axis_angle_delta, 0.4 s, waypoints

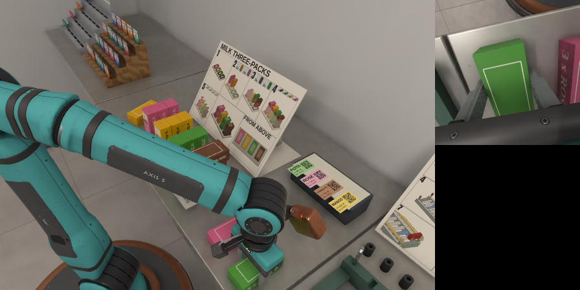R 341 -299 28, 0 1 -100, -6 100 1, 57. Base. Camera 80 -555 694, 42 64 -64, 84 -54 0

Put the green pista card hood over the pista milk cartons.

position: 0.0 0.0 0.0; gripper: 5.3
base: 0.0 0.0 0.0
